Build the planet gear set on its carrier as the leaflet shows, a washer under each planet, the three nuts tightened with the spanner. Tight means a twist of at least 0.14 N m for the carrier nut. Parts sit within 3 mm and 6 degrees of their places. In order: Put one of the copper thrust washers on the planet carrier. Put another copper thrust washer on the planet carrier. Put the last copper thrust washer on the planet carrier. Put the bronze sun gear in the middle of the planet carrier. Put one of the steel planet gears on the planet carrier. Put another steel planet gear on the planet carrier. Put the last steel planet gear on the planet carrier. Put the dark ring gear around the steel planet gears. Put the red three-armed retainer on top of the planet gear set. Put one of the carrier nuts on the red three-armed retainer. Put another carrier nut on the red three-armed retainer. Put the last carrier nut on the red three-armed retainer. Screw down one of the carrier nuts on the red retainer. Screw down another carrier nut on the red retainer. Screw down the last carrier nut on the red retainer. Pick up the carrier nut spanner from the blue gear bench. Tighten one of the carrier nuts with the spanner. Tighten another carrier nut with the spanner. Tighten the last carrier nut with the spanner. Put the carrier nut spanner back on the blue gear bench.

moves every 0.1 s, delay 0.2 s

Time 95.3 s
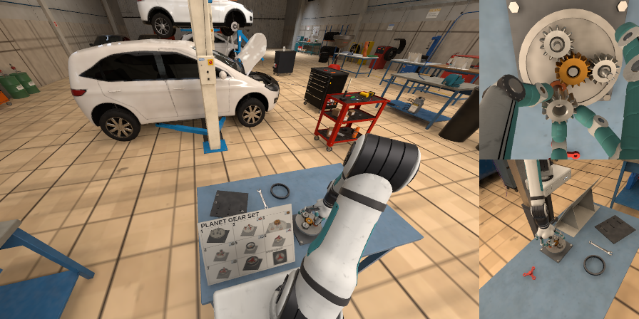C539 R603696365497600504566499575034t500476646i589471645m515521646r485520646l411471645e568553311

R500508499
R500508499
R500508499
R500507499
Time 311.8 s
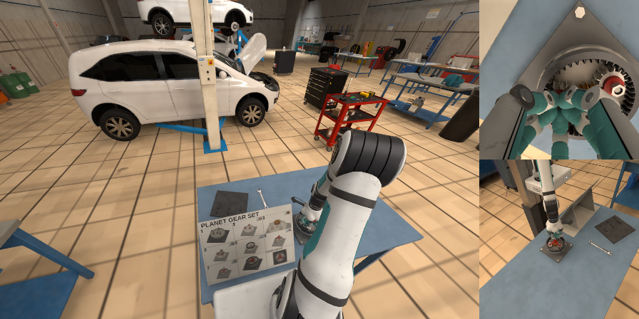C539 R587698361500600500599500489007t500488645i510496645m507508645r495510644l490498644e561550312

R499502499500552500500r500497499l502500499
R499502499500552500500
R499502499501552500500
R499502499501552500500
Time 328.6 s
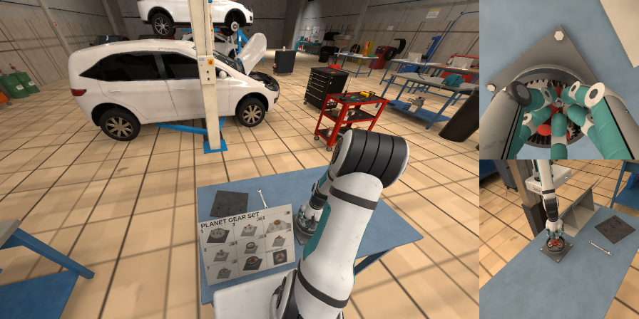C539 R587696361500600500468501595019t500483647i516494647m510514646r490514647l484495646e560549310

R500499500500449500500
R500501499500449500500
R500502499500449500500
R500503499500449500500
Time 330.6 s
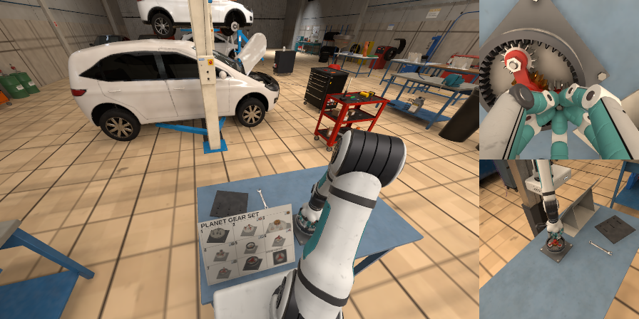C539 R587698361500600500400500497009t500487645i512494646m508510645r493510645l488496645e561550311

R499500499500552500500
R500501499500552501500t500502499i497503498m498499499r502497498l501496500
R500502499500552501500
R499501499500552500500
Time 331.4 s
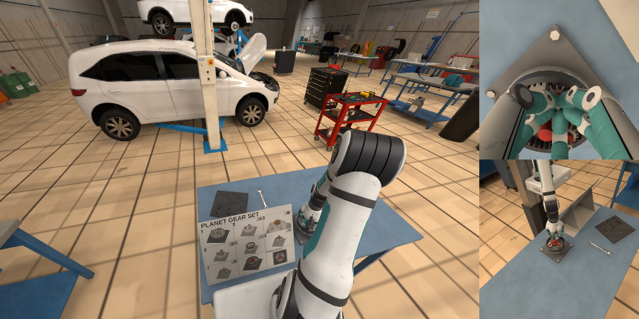C539 R587698361500600500495500600008t500488645i511496645m507510644r494510645l488495645e561550311

R499501499500552501500
R500501499500552501500
R500501499500553500500i497501499
R499501498500553500500r500497499
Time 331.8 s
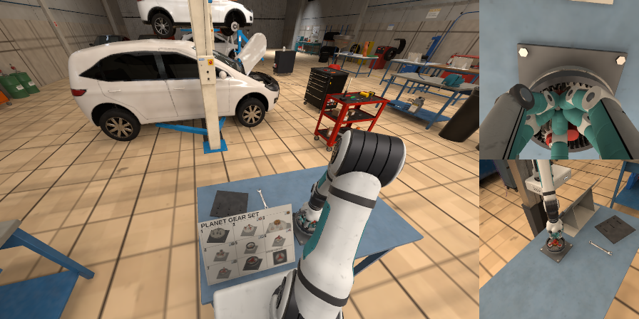C539 R587698361500600500566500575008t500488645i511496644m507510644r494510644l488496645e561550311

R498501498500552500500
R499502499500552500500
R499502499500552500500t500501500l503502499
R499502499500552500500
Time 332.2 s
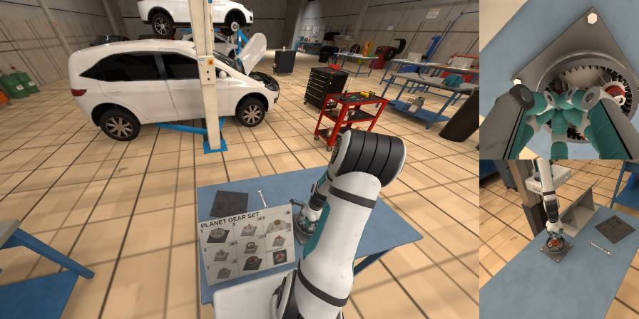C539 R587698361500600500600500507007t500488645i510496645m507509644r494509644l488495645e561550312

R499502499500552500500l503501498
R499502499501552500500m498498499r500497500
R498502499501552500500
R499502499500552500500
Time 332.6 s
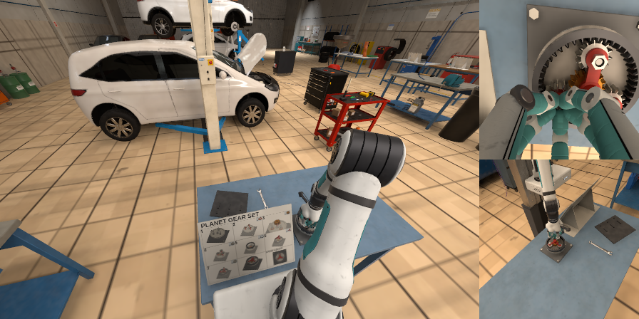C539 R587698361500600500569500428008t500488645i511496645m508510644r494509644l489496645e561550312

R499502499500552501500
R499502499500552500500
R500502499500546500500l502501499
R499502499500526500500
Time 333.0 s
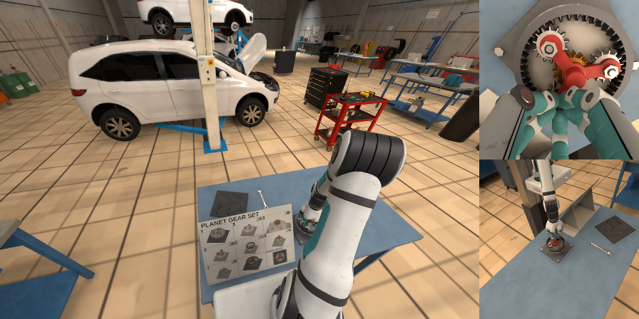C539 R587698361500600500508500400007t500488645i511496645m508510644r494509644l489496644e561550312

R499502499500509500500
hold
hold
hold
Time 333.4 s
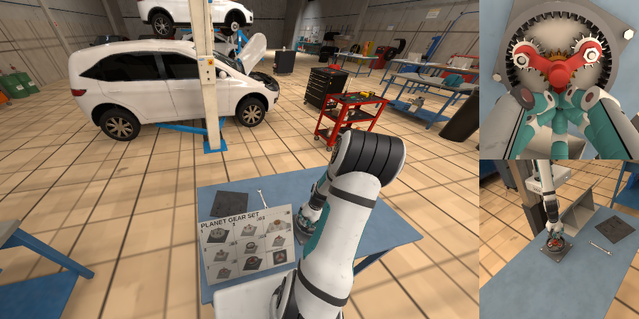C539 R587698361500600500476500403007t500488645i511496645m508509644r494509645l489496645e561550312

Rt500499500i500501500m500501500r499500500l499500500
Rt500495501i505499501m502504502r496504502l496499502
Rt500494501i507499502m503506502r495506502l494498502
Rt500495501i507499502r495506502
Ri506499501r497503501
R500498499r499501500
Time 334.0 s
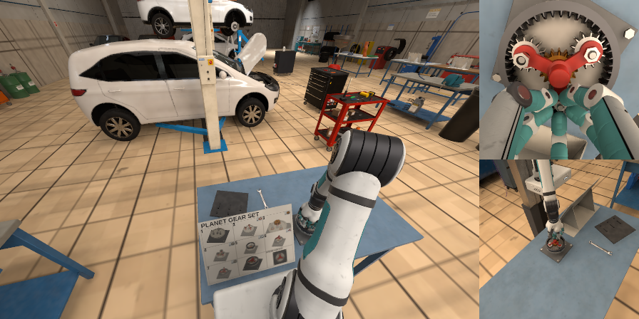C539 R587698361500600500475500403017t500483646i514495645m510514646r490513646l484495646e561550312

R501494499i506499502l499500500
R501491499i503499501
R500492499i499500500
R499494499
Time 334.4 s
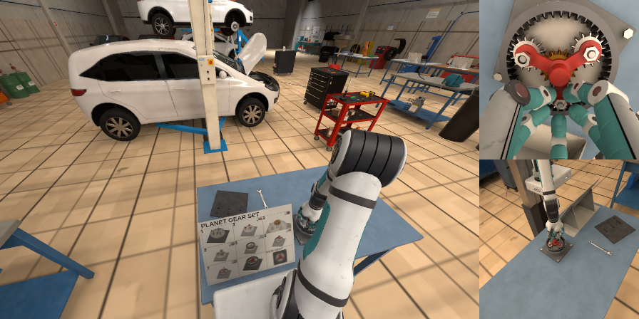C539 R587697361500600500475500403022t500481647i520494647m511515646r489515646l482494647e561550311

hold
hold
hold
hold
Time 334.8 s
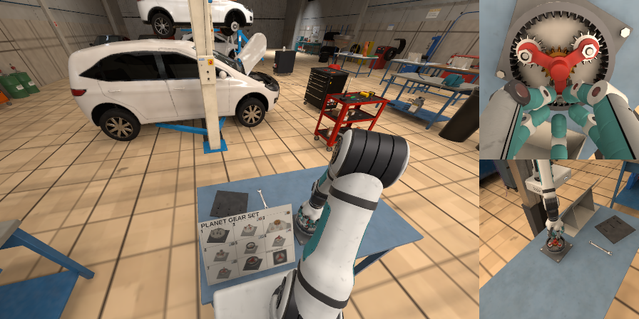C539 R587695361500600500475500403022t500481647i518494646m511515646r489515646l482494647e560548309

R500493500500498500500
R501488501500493500500
R501490502500476500500
R501495502500458500500
R501497503500449500500
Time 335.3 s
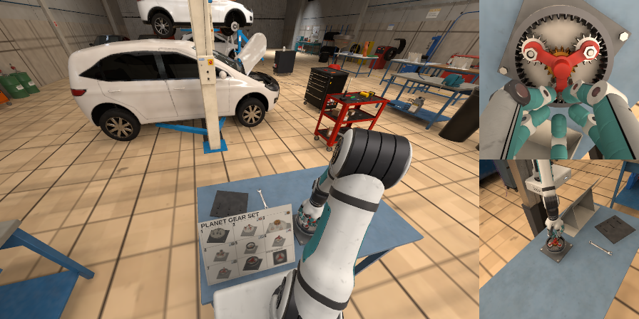C539 R587692361500600500485500401022t500481647i518494646m511515646r489515646l482494647e559547308

R501497504500448500500
R502498504500448501500
R502499503500448501500
R502498504500448500500
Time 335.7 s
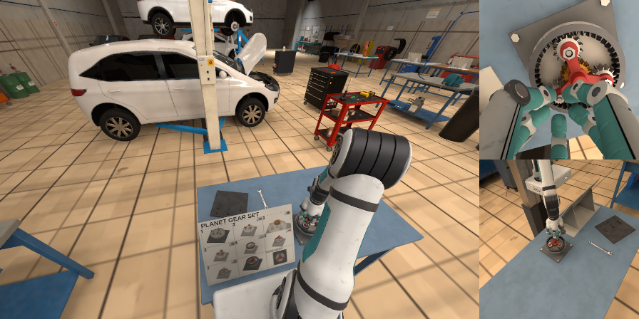C539 R588691363500600500557500418022t500481647i518494646m511515646r489515646l482494647e559547308

R501497504500448500500
R501497504500448500500
R501497505500448500500
R502498505500448500500
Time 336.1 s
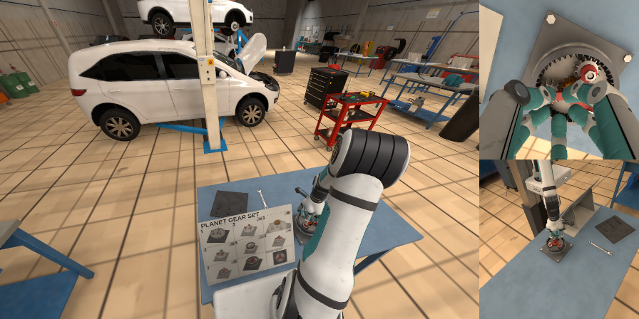C539 R588690366500600500600500493022t500481647i518494646m511515646r489515646l482494647e559548309

R502498505500448500500
R501499504500449501500
R501500504500449501500
R502501504500448500500
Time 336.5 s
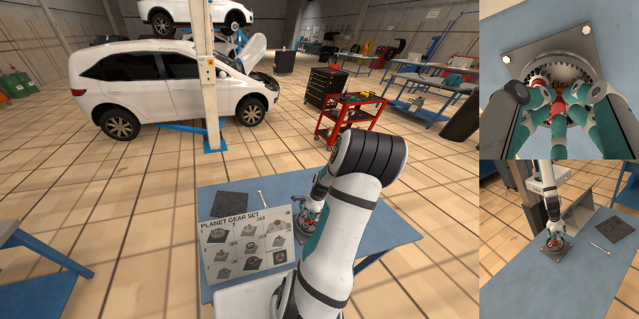C539 R589689368500600500582500558022t500481647i518494646m511515646r489515646l482494647e559548310

R502501503501448500500
R501502503501448500500
R501503503500448500500
R501503503500448500500
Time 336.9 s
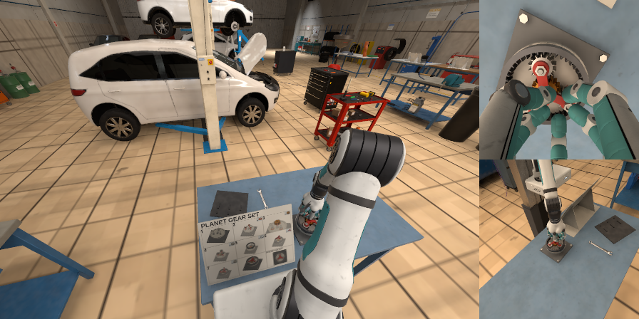C539 R590690371500600500507500600022t500481647i518494646m511515646r489515646l482494647e560550311

R502502503500448500500
R502502503500448500500
R501503503500448500500
R501503503501448500500
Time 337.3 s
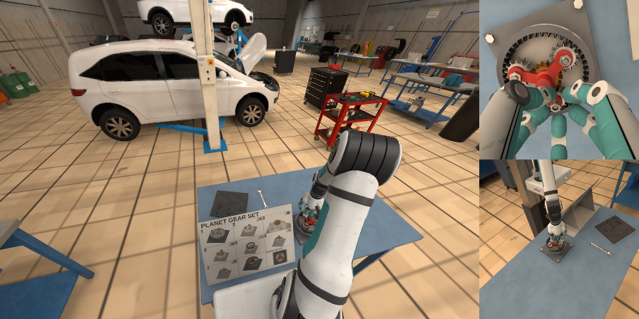C539 R590691372500600500441500581022t500481647i518494646m511515646r489515646l482494647e561551313

R501502504501448500500
R501502504500448500500
R501503503500448500500
R501503503501448500500
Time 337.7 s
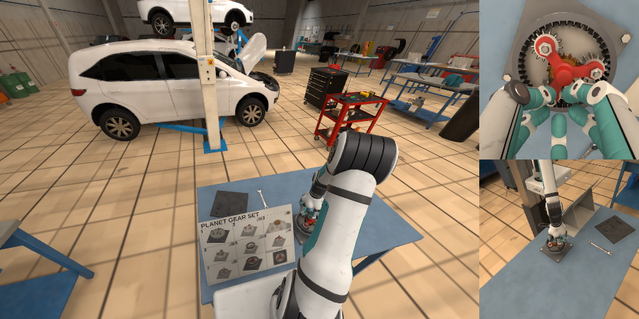C539 R591693374500600500401500515022t500481647i518494646m511515646r489515646l482494647e562552315

R502502504501448500500
R502502504500448500500
R501502502500463500500
R500501499500485500500
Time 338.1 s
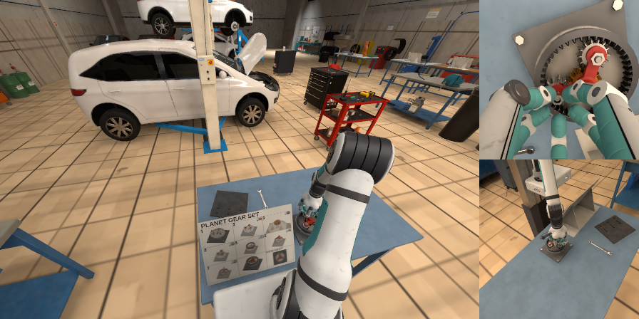C539 R592695376500600500426500433022t500481647i518494646m511515646r489515646l482494647e563555317

hold
R500499499501500500500
hold
hold
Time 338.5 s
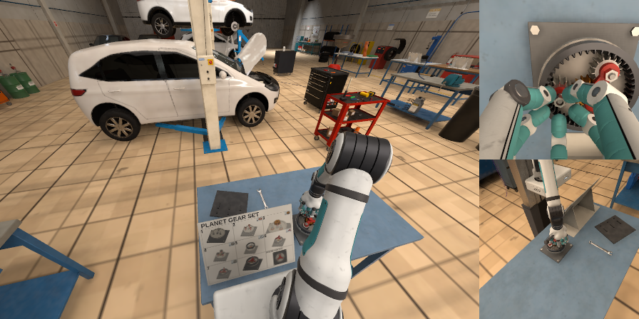C539 R592695376500600500436500423022t500481647i518494646m511515646r489515646l482494647e563555317

R499503499
R499507498
R500507498
R500504498
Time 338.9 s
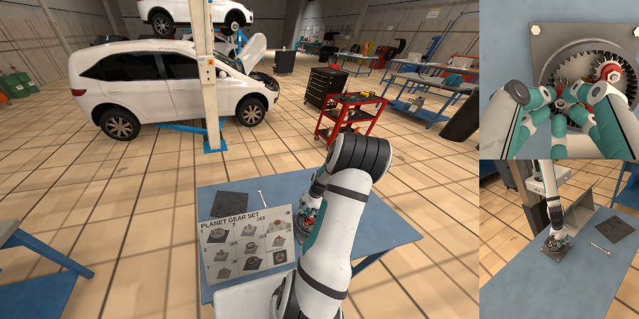C539 R591696377500600500436500423022t500481647i518494646m511515646r489515646l482494647e563555318

R500502499
Rm502500501
hold
Rt500502500i499500500m502500501r501499500l502500500
Rt500505500i496501500m499497501r503496500l505501500
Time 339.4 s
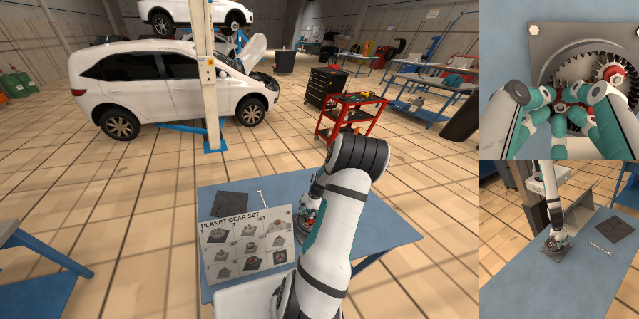C539 R591698377500600500436500423021t500481647i518494646m510515646r489515646l482494647e563556319

Rt500505500
Rt500505500i495502500m499496501r503496500l505502500
Rt500501499i499501499m500499500r501499499l502501499
R500501499t500504498i494502497m498496498r503496497l505502497
Rm498495497r503496497l505502497
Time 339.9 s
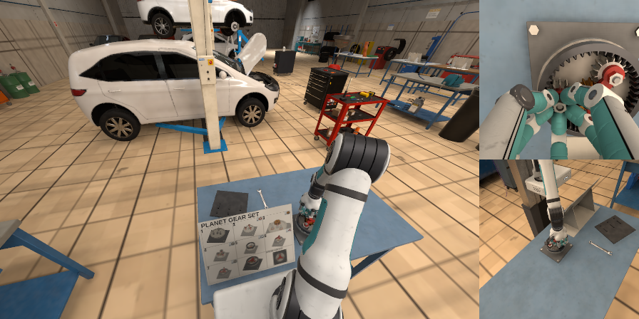C539 R591698377500600500436500423012t500486647i515495647m508512646r492511647l487496647e563556319

hold
Rt500503498
Ri495503497
hold
R500500499500504500500l503501498
R500500499500522500500
R499500499500541500500
